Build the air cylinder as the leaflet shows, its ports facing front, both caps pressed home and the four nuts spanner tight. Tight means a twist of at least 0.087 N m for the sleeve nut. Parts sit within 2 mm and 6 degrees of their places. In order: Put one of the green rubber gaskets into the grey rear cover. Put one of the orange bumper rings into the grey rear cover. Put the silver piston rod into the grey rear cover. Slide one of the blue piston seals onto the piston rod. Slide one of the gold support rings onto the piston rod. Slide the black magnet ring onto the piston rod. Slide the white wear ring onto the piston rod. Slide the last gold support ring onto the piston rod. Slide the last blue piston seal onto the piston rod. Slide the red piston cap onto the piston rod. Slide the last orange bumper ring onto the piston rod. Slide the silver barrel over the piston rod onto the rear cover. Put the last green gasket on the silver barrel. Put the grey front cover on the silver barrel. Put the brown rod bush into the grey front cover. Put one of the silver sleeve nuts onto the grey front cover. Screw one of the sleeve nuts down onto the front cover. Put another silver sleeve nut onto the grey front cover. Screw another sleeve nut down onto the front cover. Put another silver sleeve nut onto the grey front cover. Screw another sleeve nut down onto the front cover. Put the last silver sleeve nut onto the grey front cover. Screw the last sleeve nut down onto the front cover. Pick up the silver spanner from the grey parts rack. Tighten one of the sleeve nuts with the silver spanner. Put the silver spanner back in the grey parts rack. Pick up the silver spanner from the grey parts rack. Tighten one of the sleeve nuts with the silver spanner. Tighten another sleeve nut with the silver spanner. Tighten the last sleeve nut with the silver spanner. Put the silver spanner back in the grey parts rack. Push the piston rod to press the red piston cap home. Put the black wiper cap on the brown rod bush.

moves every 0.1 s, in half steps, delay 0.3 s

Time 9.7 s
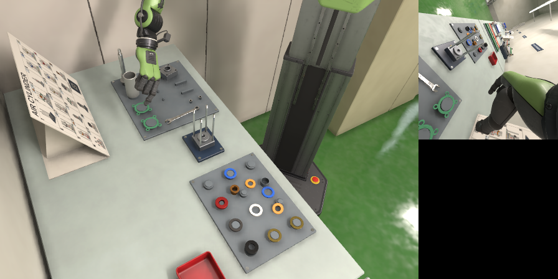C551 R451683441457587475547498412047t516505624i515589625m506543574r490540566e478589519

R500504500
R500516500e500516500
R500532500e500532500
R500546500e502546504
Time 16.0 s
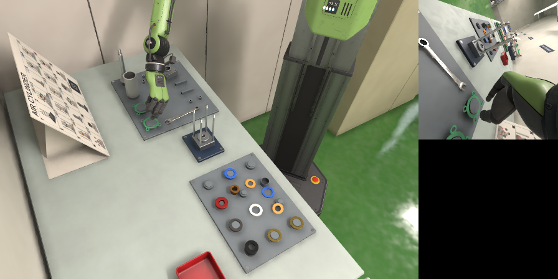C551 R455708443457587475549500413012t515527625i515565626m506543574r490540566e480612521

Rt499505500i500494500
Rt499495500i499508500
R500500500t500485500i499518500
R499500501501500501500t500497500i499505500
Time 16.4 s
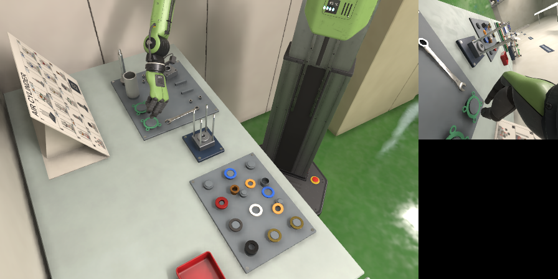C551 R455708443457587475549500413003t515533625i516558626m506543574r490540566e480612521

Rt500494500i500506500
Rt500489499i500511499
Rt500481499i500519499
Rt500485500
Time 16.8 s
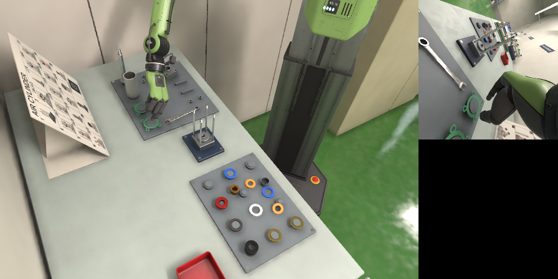C551 R455708443456586476549500413014t515526625i515567626m506543574r490540566e479611521

hold
hold
hold
hold
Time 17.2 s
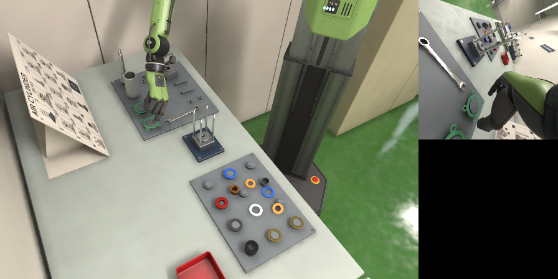C551 R455708443456587476549500413042t515507624i515586625m506543574r490540566e479611521

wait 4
R501502499
R501504499
hold
hold
R500500500
hold
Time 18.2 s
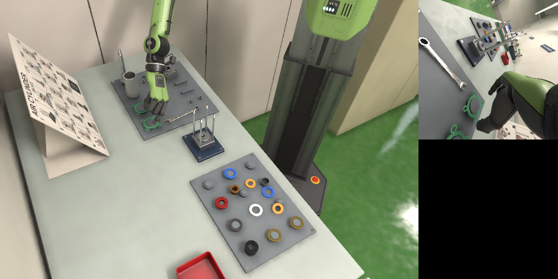C551 R455708443456587476549500413043t515507625i515586625m506543574r490540566e479612521

hold
Rt500504500i500494500
hold
Rt500504500i500495500
Rt500503500i500495500
Rt500503500i500495500
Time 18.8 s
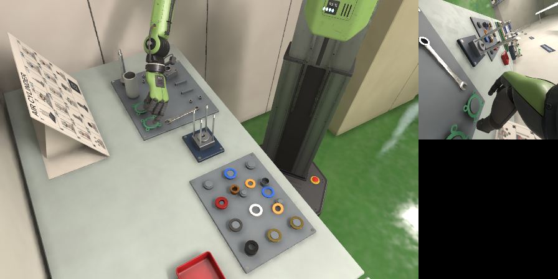C551 R455708443456586476549500413038t515509625i515581625m506543574r490540566e479612521

Rt500503500i500495500
Rt500504500i500495500
Rt500504500i500495500
Rt500504500i500496500
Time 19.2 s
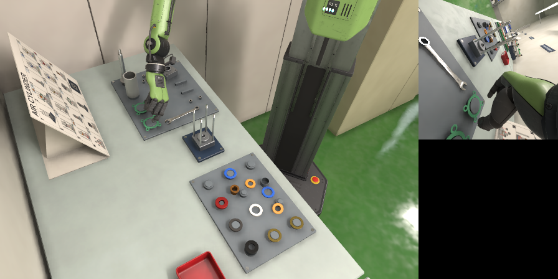C551 R455708443456586476549500413032t515513625i515576625m506543574r490540566e479612521

Rt500505500i500496500
Rt500505500i500496500
Rt500505500i500496500
Rt500505500i500496500
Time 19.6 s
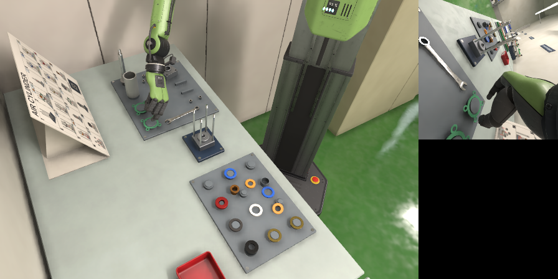C551 R455708443456586476549500413024t515518625i515571625m506543574r490540566e479612521

Rt500505500i500496500
Rt500505500i500496500
Rt500505500i500495500
Rt500506500i500495500
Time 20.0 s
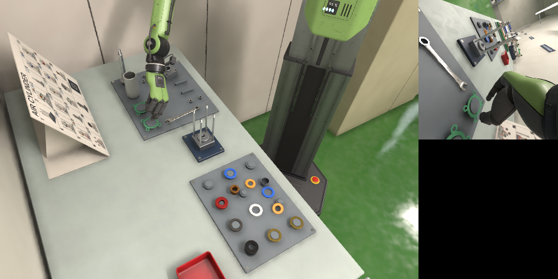C551 R455708443456586476549500413016t515524625i515566625m506543574r490540566e479612521

Rt500505500i500495500
Rt500505500i501495500
Rt500505500i501495500
Rt500506500i501495500
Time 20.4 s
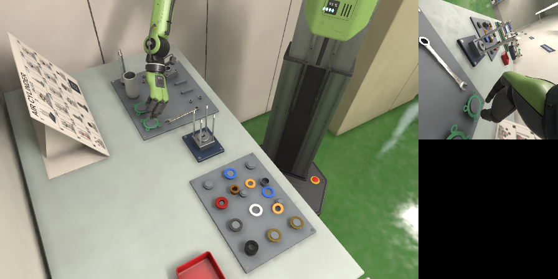C551 R455708443456586476549500413006t515531625i516560625m506543574r490540566e479612521

Rt500506500i500495500
Rt500506500i500495500
Rt500506500
Rt500505498i501495498m500500499
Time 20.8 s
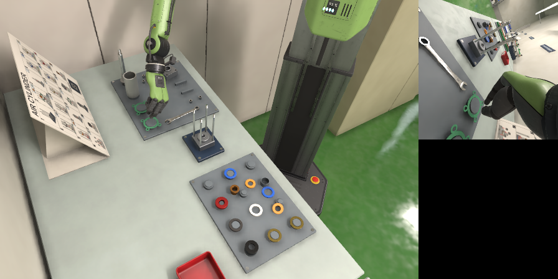C551 R455708443456586476549500413000t515537625i516554626m506543574r490540566e479612521

Rt500506498i501494498m500500497r500500497
Rt500505498i500496499
Rt500504499i500501500m500500499r500500499
Rt500505499i500500501m500500501r500500501
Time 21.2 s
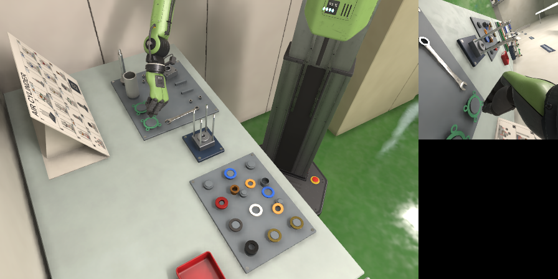C551 R455708443456586476549500413000t515539625i517550625m506543573r490540565e479612521

Rt500506499i500498500
Rt501508498i501495498
Rm500500498r500500498
R501500499t501505499i501497499
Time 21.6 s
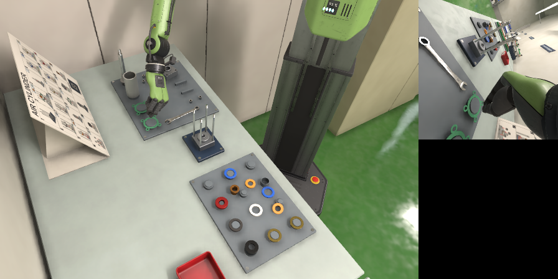C551 R455708443456586476549500413000t515540625i516552626m506543573r490540564e479612521

Rt501503499i500501500m500500499r500500499
Rt500504499m500500502r500500502
hold
Rm500500502r500500502
hold
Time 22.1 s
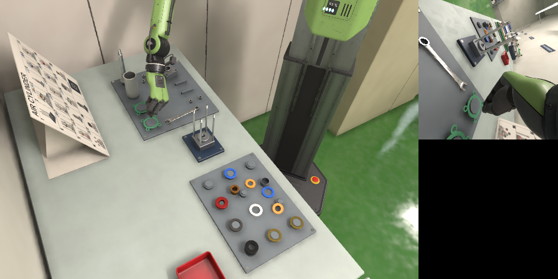C551 R455708443456586476549500413000t515539625i517550625m506543572r490540564e479612521

Rm500500501r500500501
hold
Rt501498500i499507502
R501500499499500499500t500502499i499502500
Rt500494499i498512501
Rt500485499i498516499
Rt500477500i499523500
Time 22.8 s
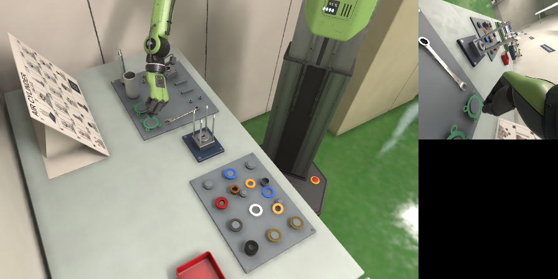C551 R455708443456586475549500413000t515539625i516554626m506543574r490540566e479612521

Rt500474500i499525499
Ri500518500
hold
hold
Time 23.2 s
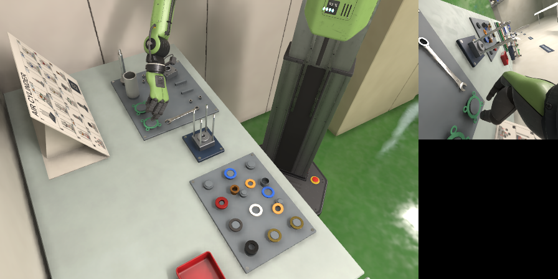C551 R455708443456587475549500413028t515517625i515577626m506544574r490540566e480612521

hold
hold
hold
hold
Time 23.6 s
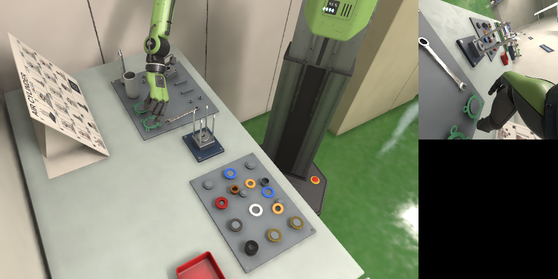C551 R455708443456587475549500413043t515507625i515586626m506544574r490540566e480612521

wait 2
R501504499
R501518499e499518499
R500534500e499534499
R499544499e500544500
R499542499e499542499
R500530497e499530499
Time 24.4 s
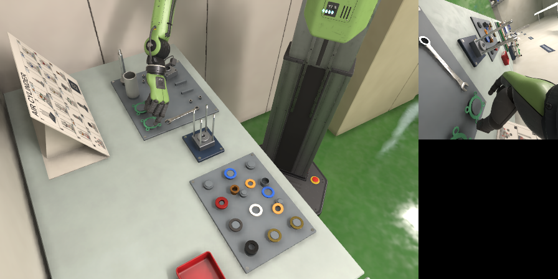C551 R455712443457587475549500413043t515507625i515586626m506544574r490540566e480616521

hold
hold
hold
hold
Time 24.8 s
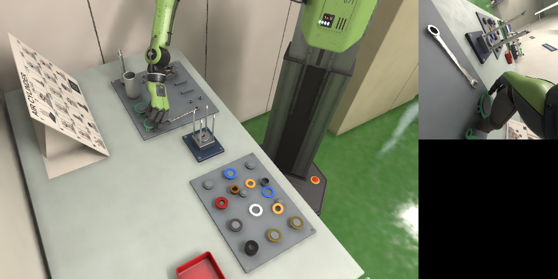C551 R455718443457587475549500413043t515507625i515586626m506544574r490540566e479622521

hold
Rt500505500i500497500
hold
Ri500497500
Rt500503500i500496500
Rt500503500
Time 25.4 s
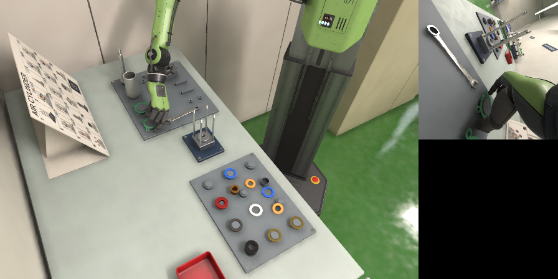C551 R455718443457587475549500413040t515510625i515585626m506544574r490540566e479622521

Rt500503500i500496500
Rt500503500i500495500
Rt500499500i500499500
Rt501504499i501497499m500500499r500500499
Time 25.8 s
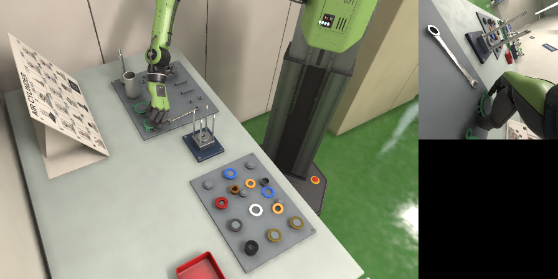C551 R455718443457587475549500413033t515514625i515581626m506544574r490540566e479622521

Rm500500497r500500497
Rt500505500i500496500
Ri500496500m500500497r500500497
Ri500495500m500500497r500501498
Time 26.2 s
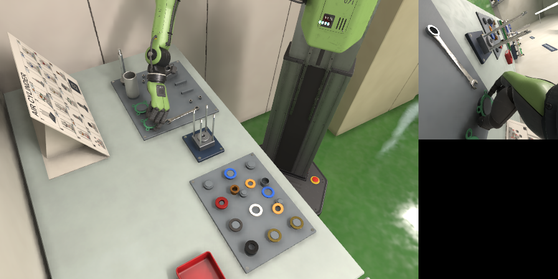C551 R455718443457587475549500413032t515515624i516579625m506544573r490540565e479622521

Rt500505500r500501498
hold
R500498500
R500486500t500505499i500496499e500486500
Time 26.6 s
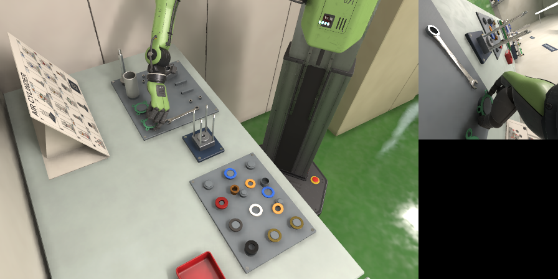C551 R455718443457587475549500413031t515515625i515578625m506544569r490541561e479622521

R500470500e500472500
R503460500i500496500e500462500
R503466500t500503500i500498500e501466501
R501480501t500499501i500502501m500500502r500499502e501480501
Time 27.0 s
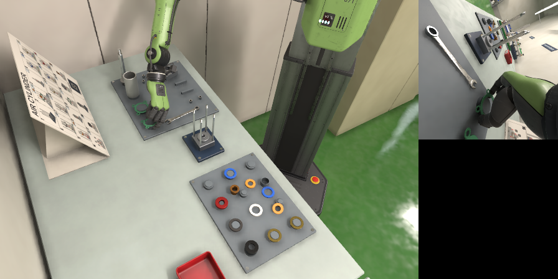C551 R455715443457587475549499413024t515520624i515573625m506544569r490541561e479619521

Rt500503501i500497501m500500506r500499505
Rt500504500m500500505
Rt500506500i500494500r500500503
Rt500505500i500493500
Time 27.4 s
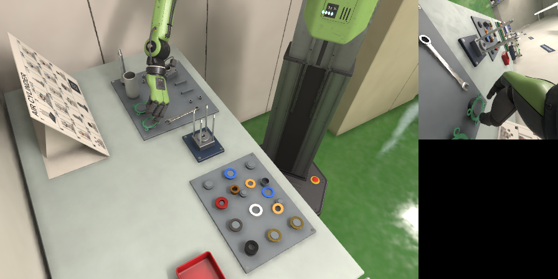C551 R455710443456587475549500413022t515521624i515573625m506543570r490541562e479615521

Rt500504500i500494500
Rt500505500i500494500
Rt499505500i500493500
Rt500505500i501493500
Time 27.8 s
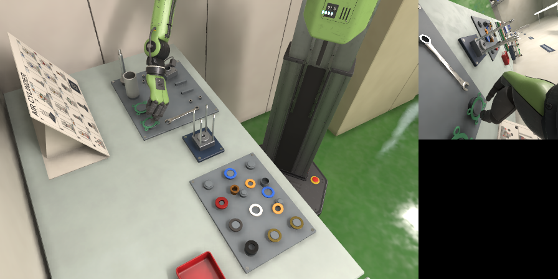C551 R455711443457587475549500413011t515528625i516565626m506543574r490540566e479615521

Rt500502500i500496500
Rt500493502i500509502m499500507
Rt499478502i501528502m499507527
Rt500465500i505537500m498533545
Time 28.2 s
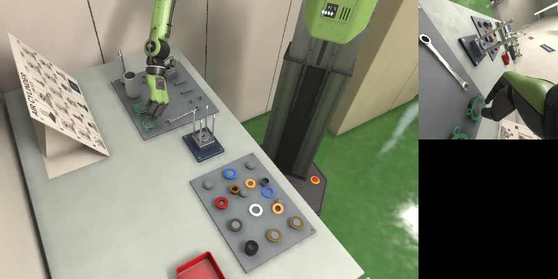C551 R455711443457587475549500413002t515533625i516557626m506544574r490540566e480615521

Rt500465497i506534497m501556540
Ri503515498m502553521
Rt500488497i504511497m501530504
Rm500512500
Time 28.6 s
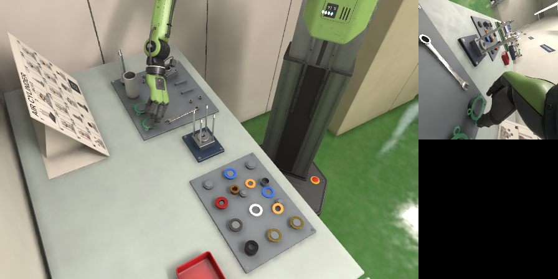C551 R455711443457587475549500413070t515500626i520595627m506574621r490540566e479615521

hold
Rt500502501i500499501m500499500
R496500504501500496500i500498501
R491500510504500493500t500505501i500495501
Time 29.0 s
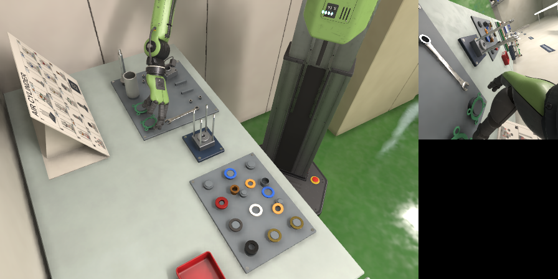C551 R455711443457587475549500413096t515488623i524605624m506606626r490540566e479615521

R484500521505498488500t501503501i500499500
R479498527508498483500t501505501i500498500m500497500r500500498
R476494532509498478500i500497500m500495500r500500501
R476490532512500478500t500503500i500495500m500495500r500500501
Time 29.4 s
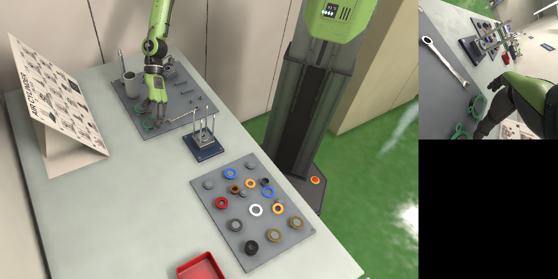C551 R454711445461589477550499413096t515492624i524601626m506604625r490540566e478613519

R476486532513500477500t499503500i500496500m500495500r500500501
R478482531513500477500t499501500i500499500m500499500
R480478528514500478500t500504500i500499500m500498500r500500497
R482476526516500479500t500503500i500496500m500495500r500500499
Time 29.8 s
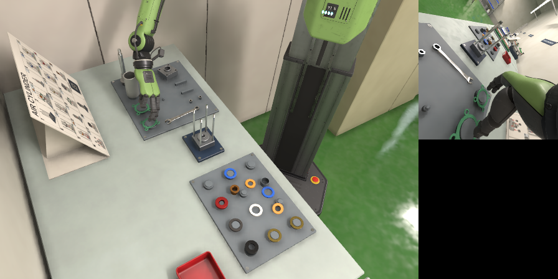C551 R449709452476596483550497413085t515497625i524596626m506598625r490540566e476607514

R483474522516500479500r500500501
R485474519515500481500t500502500i500496500m500495500
R489478515511500485500i500496500m500495500r500500501
R492484509509500490500t500502499i500496500m500495500
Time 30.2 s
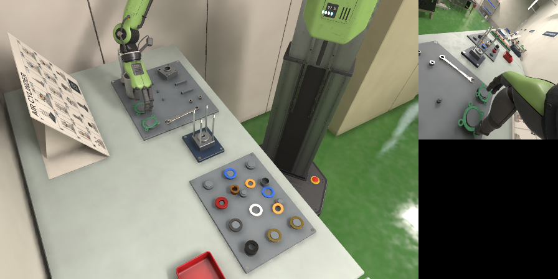C551 R446705458492599493550498413078t515500625i524593626m506593625r490540565e473602507

R496490504t500502499i500496500
R499496501503500497500t500503500i500498500
Rm500498500
Rt500505501i500498500m500497500r500500498
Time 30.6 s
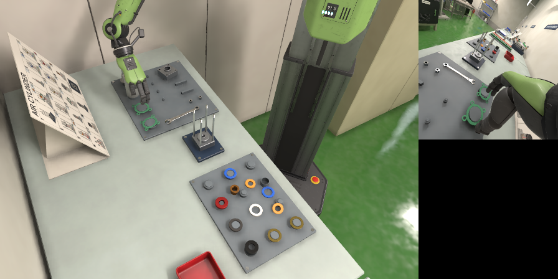C551 R444701461499600500550500413070t515503624i524588625m506588625r490540566e472600503

Rt500501500i500499500m500499500r500500499
Rt500503500i500498500m500499500r500500499
R499498499500502500500t500500499i500501500m500502500r500500501
hold
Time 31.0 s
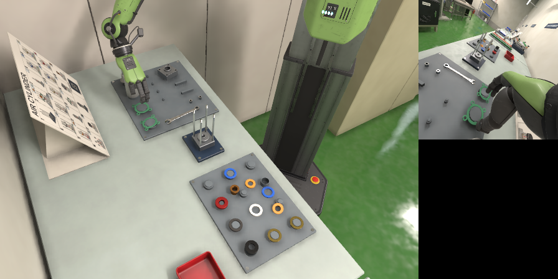C551 R444701461500600500549500413064t515507625i524586625m506585625r490540565e472600503

R499498499t500499500
hold
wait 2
R500508500e500508500
R500522500e500522500
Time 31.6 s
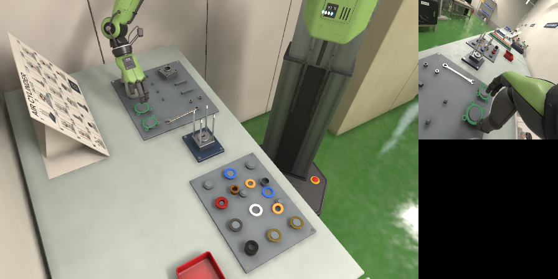C551 R444701461500600500549500413065t515507625i524587625m506587625r490540566e472600503

R500540500e500538500
R500552500e501546501
R500558500e500548503
R499554499e500548503
R499548499e500546500
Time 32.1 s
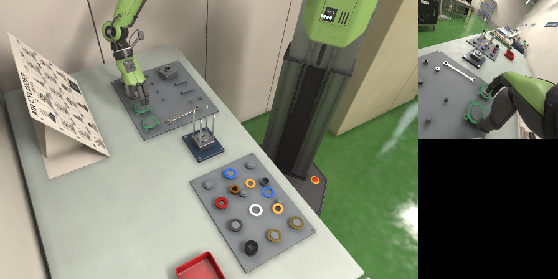C551 R444706461500600500549500413065t515507625i524587625m506587625r490540566e472607503

R499536499e500544497
R499518499e500526497
R500504497
hold
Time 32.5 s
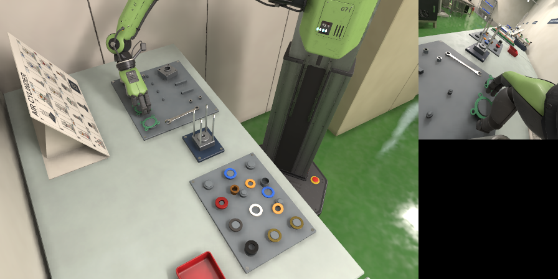C551 R444717461499600500548500412065t515507625i524587625m506587625r490540566e472617503

hold
hold
Rt500502500i500498500m500497500
Rt500510500i500490500m500490500
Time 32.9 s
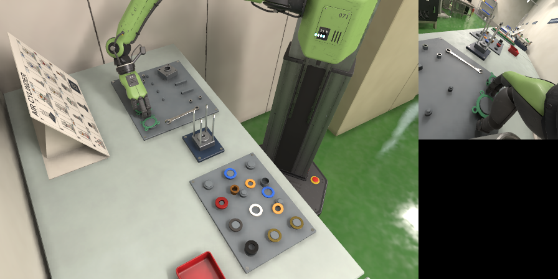C551 R444718460500600500549500413065t515507625i524587625m506587625r490540566e472618503

Rt500503500i500499500m500499500r500500499
Ri500499500m500499500r500500501
R500500500t500503500i500496500m500496500r500500501
Rt500504500i500495500m500495500
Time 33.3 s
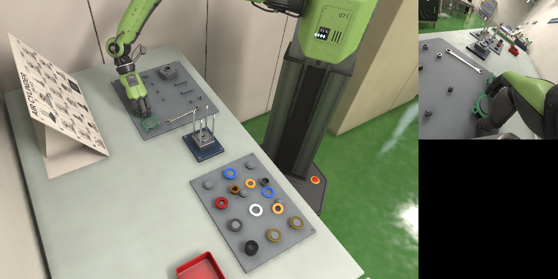C551 R444718460500600500549500413054t515513625i524581626m506581625r490540566e472618503

Ri500496500m500496500
Ri500499500m500499500r500500499
Rr500500498
Rt500503500i500498500m500498500r500500497
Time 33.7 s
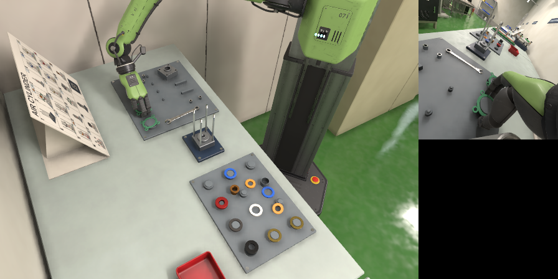C551 R444718460500600500549500413050t515514625i524578626m506579625r490540567e472618503

hold
Rr500500498
Rt500504499m500498499
hold
R500492500i500498500e500494500
